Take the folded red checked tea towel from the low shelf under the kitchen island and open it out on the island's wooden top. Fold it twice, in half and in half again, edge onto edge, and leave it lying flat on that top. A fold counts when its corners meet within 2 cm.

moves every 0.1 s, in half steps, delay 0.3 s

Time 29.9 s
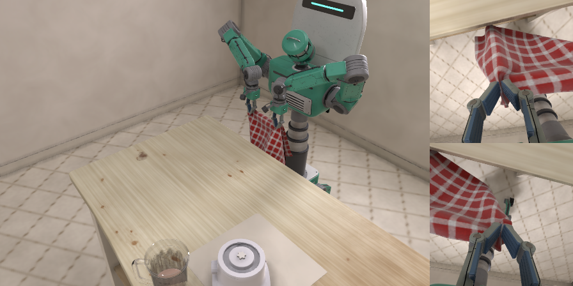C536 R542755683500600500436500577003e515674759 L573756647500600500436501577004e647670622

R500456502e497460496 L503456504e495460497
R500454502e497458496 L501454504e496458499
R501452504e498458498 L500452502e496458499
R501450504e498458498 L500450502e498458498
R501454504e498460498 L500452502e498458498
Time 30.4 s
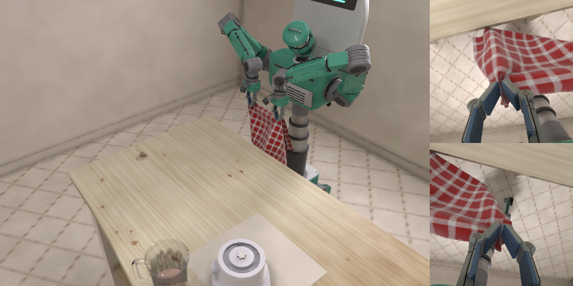C536 R542744683500600500436500577003e515663759 L573745647500600500436501577004e647659622

R500456502e497460496 L501454504e496460499
R498456502e497460496 L501456504e496460499
R498454502e498460498 L500454502e498460498
R501454504e498460498 L500454502e498460498
R501454504e498460498 L500454502e498460498
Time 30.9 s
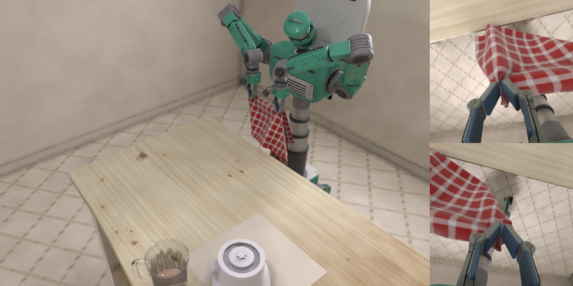C536 R543733683500600500436500577003e515652759 L573734647500600500436501577004e647647622

R501456504e497460496 L503456504e496460499
R501456504e497460496 L501454504e496460499
R501456504e497460496 L500454502e495460497
R501456504e497460496 L500454502e495460497
R500458502e497460496 L502458502e495460497
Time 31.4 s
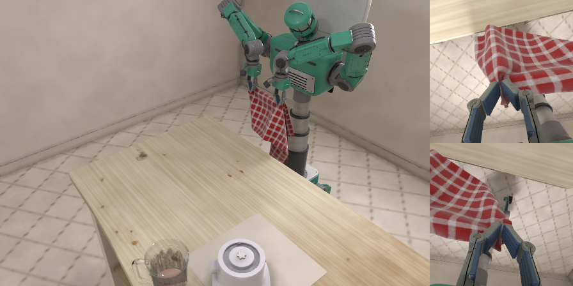C536 R542722683500600500436500577003e515641759 L573723647500600500436501577004e647636622

R500462502e497462495 L501462504e493460497
R501468504e497466495 L501468504e491464498
R501474504e497476495 L501474504e493474497
R501482504e497486496 L500480502e495486497
R501488504
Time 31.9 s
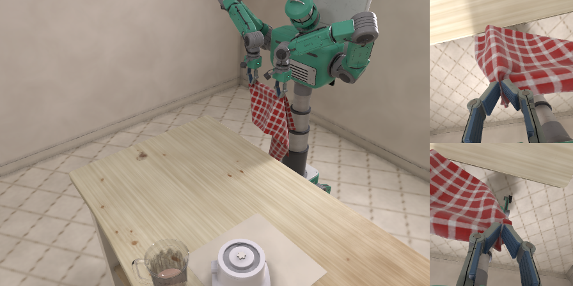C536 R542712683500600500436500577003e515630758 L573713647500600500436501577004e647625622

hold
hold
L501494504
hold
hold
hold
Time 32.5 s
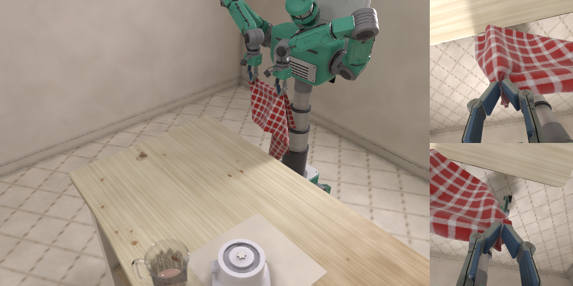C536 R543710683500600500436500577003e515626758 L573710647500600500436501577004e646621621

hold
hold
B501500500
B507503500
B518508500
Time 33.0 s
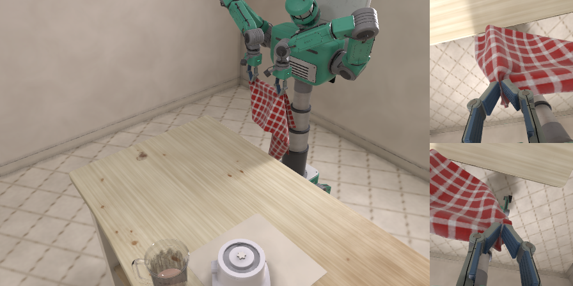C536 R542709683500600500436500577003e515626758 L573710647500600500436501577004e646621622

B532515500
B544520500
B552524500
B557525500
B558526500
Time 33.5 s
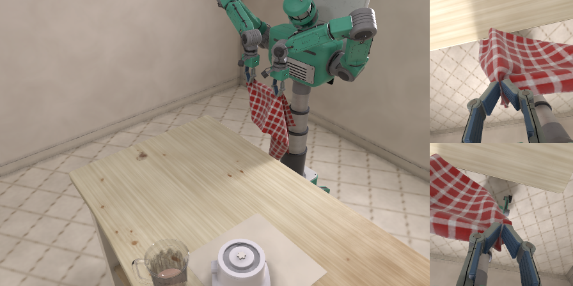C536 R538709676500600499436501577003e512626752 L568709640500600499436501577004e643621615

B555524501
B548521501
B539516500
R500496510 B526511500
B512505500
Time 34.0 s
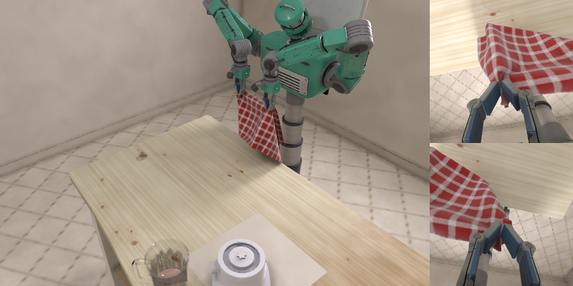C536 R525710646500600500436500577003e498626724 L555710609500600500436500577004e630621587

hold
hold
hold
hold
hold
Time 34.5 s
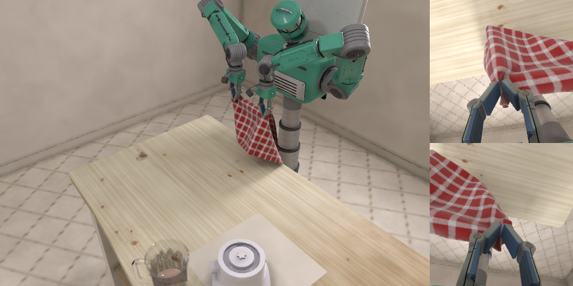C536 R520709638500600500436500577003e492626714 L551710602500600500436500577004e623621577

hold
hold
hold
hold
hold
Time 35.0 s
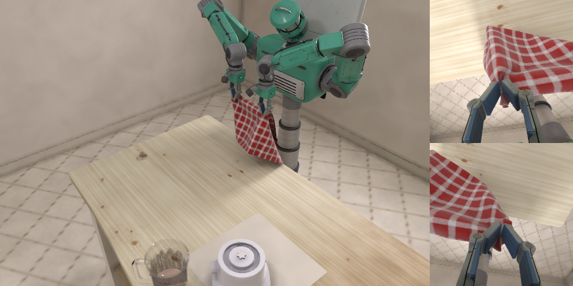C536 R520710638500600500436500577003e493626713 L551710602500600500436501577004e624621576

hold
hold
hold
hold
hold
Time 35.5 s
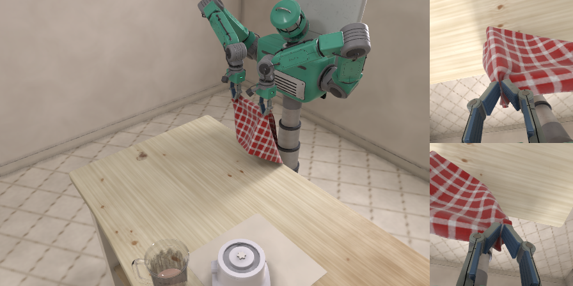C536 R520709638500600500436500577003e493626713 L551710602500600500436501577004e624621576

hold
hold
hold
hold
hold
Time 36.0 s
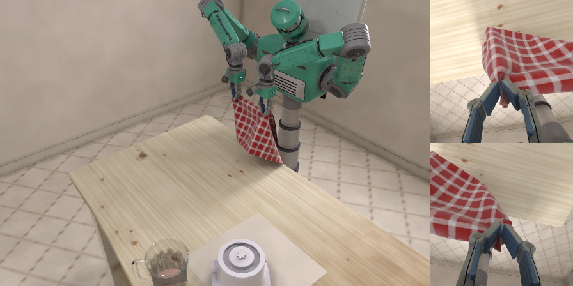C536 R520709638500600500436500577003e493626713 L551710602500600500436501577004e624621576

hold
hold
R496502501 L496502501
R467528490498500502500 L467526490498500502500
R436556479496500503500 L434554477496500503500
R414572471496500503500e464548475 L412570469497500505500e411540492
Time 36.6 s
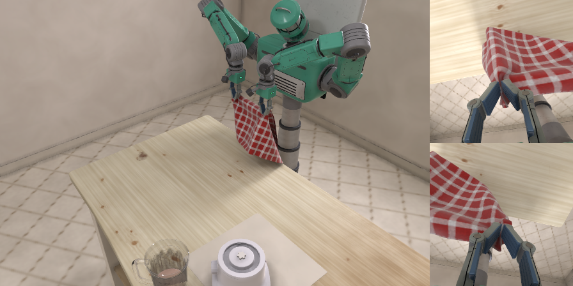C536 R520709638500600500436500577003e493626713 L551710602500600500436501577004e624621576

R410572470495500505500e464552475 L407572466495500507500e412546492
R412570469493500508500 L411568467495500507500e417548495
R416566470493500508500 L416564468494500509500e418550501
R416566468493500508500 L415564467492500510500e421556502
R413564467493500508500 L413566465492500510500
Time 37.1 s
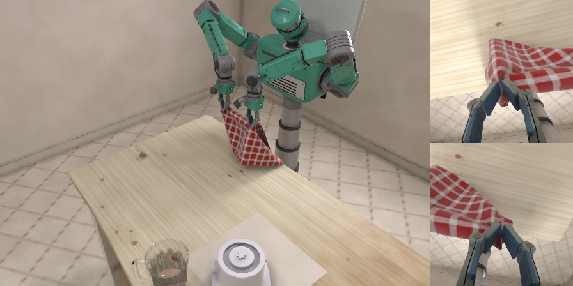C536 R505723632498600498436500577003e487634708 L535723595498600498436500577004e608628575

R411564465492500510500 L411566463494500509500
R411562465492500510500 L409564464492500510500
R410562468490500510500e478562474 L409562466490500512500e429576511
R410560468490498512500e479566476 L409560466490500512500
R409560464490500512500e483570475 L409560464490500512500
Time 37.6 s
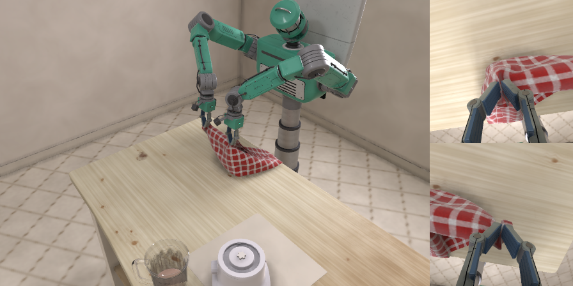C536 R482741623492599493436500577003e480647702 L512741586492599493436500577004e588642576

R409558458488500513500e488574470 L409560458489500515500
R411554453489500515500e495578464 L411558453487500515500
R411550447487500517500 L411552447487500517500
R411548435484500520500 L411548435484500520500
R407546425480500523500 L408548423481500524500
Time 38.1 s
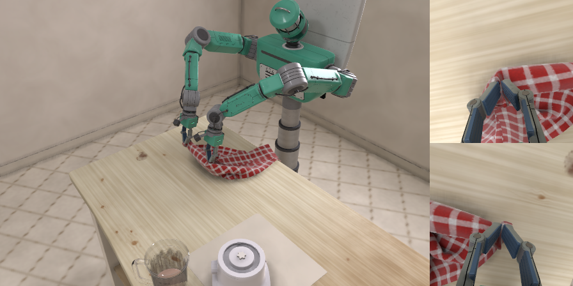C536 R458758613483598486436500577003e476663695 L489757577484598486436500577004e572661580

R420538431480500523500 L420540431481500524500
R440526447484500520500 L440528447484500520510
R467508470489500515500 L469510470489500515507
L494498489493500508526
R502490500 L506488499
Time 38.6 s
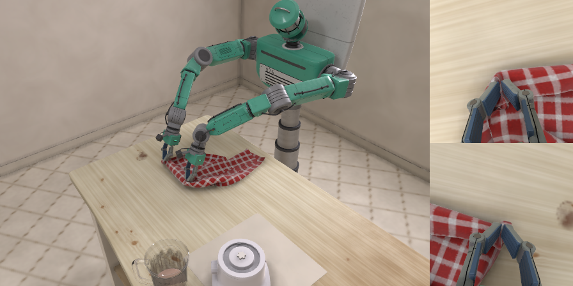C536 R437770598470592475436500577003e479684684 L467770562470592475436500577004e561688588

L509486504498500500533
R504492501 L509484506
R504492501 L511480506500500500523
L525458513501506496500
R505492503 L541432522501516487500e524434466
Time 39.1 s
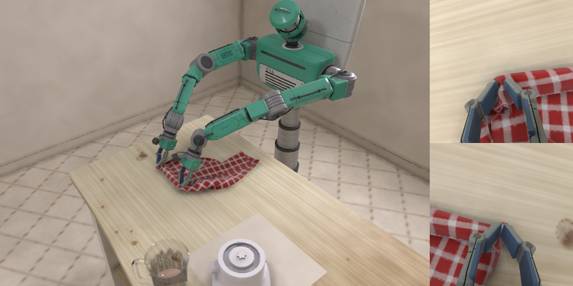C536 R430772593463588470436500577003e481689681 L461772556463588469436500577021e559693590

R505490503 L562404532501528477500e535410460
R505490503 L580392541502538471504
R505492503 L589400545504544471500
R505492503 L591424546504544473504
L592448548505544476500
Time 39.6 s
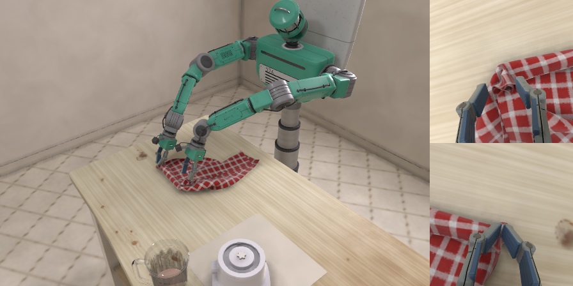C536 R430771593463588470436500577003e481688681 L468760560468591473445505583044e564677584

R502494502 L590460549504544479506e552458467
L592468550504544481500e554466466
R505492503 L597472553504544481506e553470469
L602474556505546483500
L604478558505546483508
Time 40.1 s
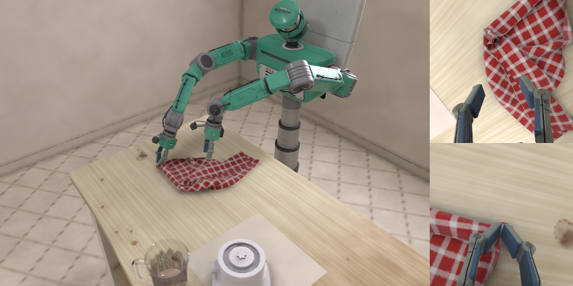C536 R430771593463588470436500577003e481688681 L490742572480597485482512598058e580654576

R503494504 L609482561505546483500e552478477
L611484565507546482509e552484475
L616488566507548482500e552488475
L618490567508548482500e548492478
R503496504 L586494550505534487500e531500483
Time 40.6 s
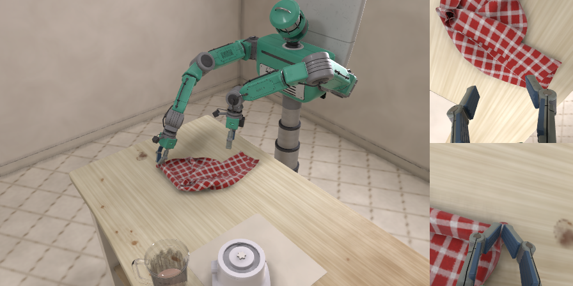C536 R431770593463588470436500577003e481688681 L516736585490599493522509597072e595644569

L537496523e511506492
Le495508497
L498498502502500498500
hold
hold
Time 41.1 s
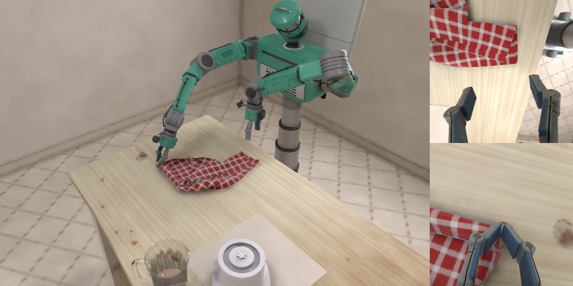C536 R431770592463588470436500577003e481688681 L539735598499600499552502585081e606640565

R505494505
R506494507
hold
hold
hold
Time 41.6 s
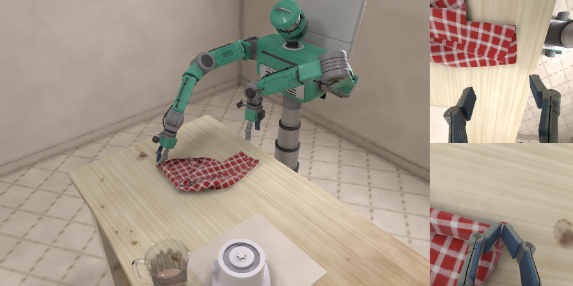C536 R431770592463588470436500577003e481687681 L539735598500600500552500585081e606640565

L494536501500518500487
L487574499500538500473
L483598497500546498500
L483596495500546500460e452570485
L485594499500546502500e458574484
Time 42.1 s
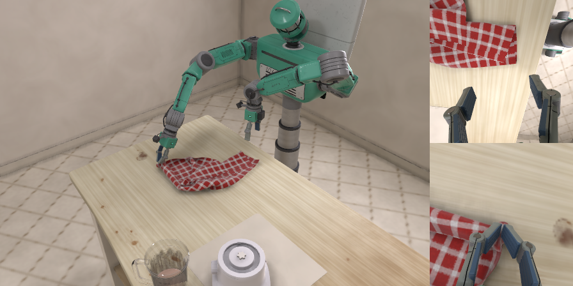C536 R431769593463588470436500577003e481687682 L538737597500600500555500583081e605642565

L487586499500544502500e461568490
L492554502498528502500e474544495
L496518501498512500500e487520499
hold
L503496504
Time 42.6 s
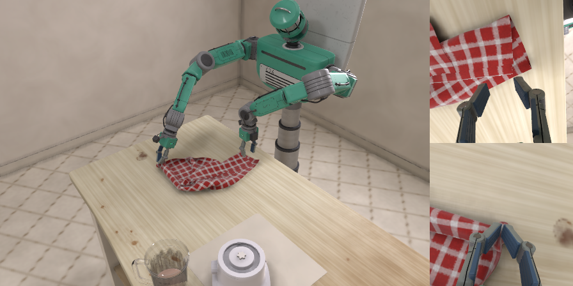C536 R431770593463588470436500577003e481687682 L534762596500600501584499554041e593658562

hold
hold
hold
L500498502
hold
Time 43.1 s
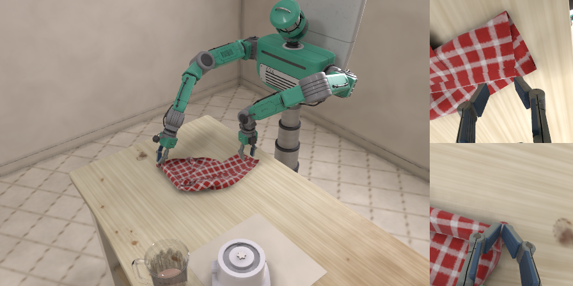C536 R431770593463588470436500577003e481686682 L533765596500600500587500550041e592660562

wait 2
L504520499489498494500
L505540497477496488500
L504546497477498486500
L500536500484498491500
L502530500
L502524502498500498500
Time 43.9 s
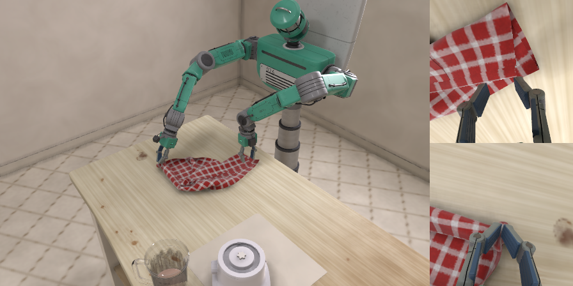C536 R431770593463588470436500577003e481687682 L534768596503600495586500550041e586660565

L504520501e491526498
L502514502
L502506502
L502504502
hold
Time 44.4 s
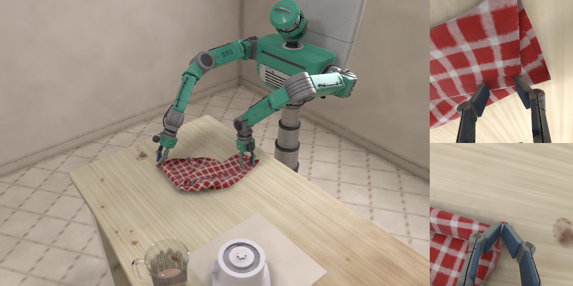C536 R431770593463588470436500577003e481687682 L534778595509599486586500551041e580665570

hold
L502502502500500500490
L502500500500500500490
L498500498500502500490
L495502497
L493502497
L495502497500502500490
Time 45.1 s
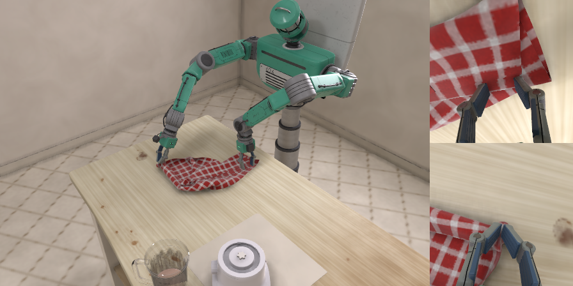C536 R431770593463588470436500577003e481687682 L534778595509599486586500551041e580665569

L493502495500502500490
L493502495500502500490
L493502495500502500490
L495502497500502500494
L498502498500500500494
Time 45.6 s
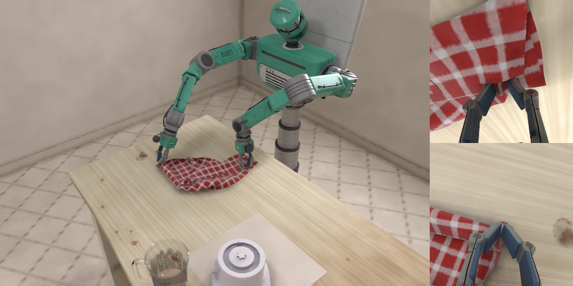C536 R431770593463588470436500577003e481687682 L532778594509599486587500550021e579666569

hold
hold
hold
L500502500500500500490
hold
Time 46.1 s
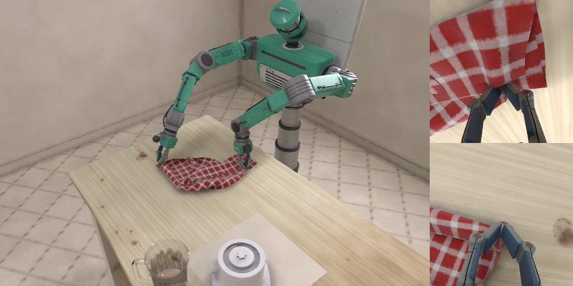C536 R431770593463588470436500577003e481687682 L530778593509599486587499549005e579667569

hold
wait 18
L502498500
L501474494500504502500
L500448488503510504500e529478482
L499430486505512505500e540474475
